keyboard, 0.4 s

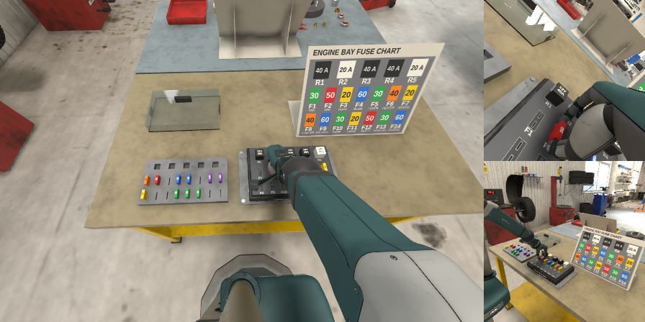R 93 543 259, 0 100 0, -4 0 100, 17, tips 15 25 125, 15 69 125, 6 45 63. Base. Head 88 62. Camera 612, 0 88 47, 100 0 0

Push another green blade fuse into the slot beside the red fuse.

> d1 r29 s24 z3 thumb 0 -1 0 index 0 1 0 middle 0 -2 6
